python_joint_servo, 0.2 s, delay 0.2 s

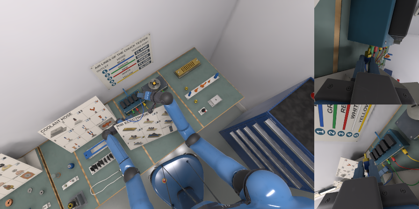R joints -14 37 94 23 -81 48, 710 24 281, 61 54 -58, -17 -63 -76, 16. L joints 14 30 59 61 -80 -3, 675 161 50, 37 -80 -48, 8 -49 87, 14. Torso joints 651. Base. Camera 314 37 1157, 32 -9 -94, -41 -91 -5
right.servo_j([-0.239, 0.650, 1.640, 0.394, -1.419, 0.840])
right.gripper.move(0.016)
left.servo_j([0.236, 0.526, 1.023, 1.064, -1.389, -0.058])
left.gripper.move(0.014)
torso.move(0.651)
base.move(0.000, 0.000, 0.000)

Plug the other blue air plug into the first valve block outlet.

right.servo_j([-0.236, 0.650, 1.641, 0.402, -1.426, 0.832])
right.gripper.move(0.000)
left.servo_j([0.233, 0.527, 1.017, 1.051, -1.388, -0.047])
left.gripper.move(0.000)
base.move(0.001, 0.001, 0.000)
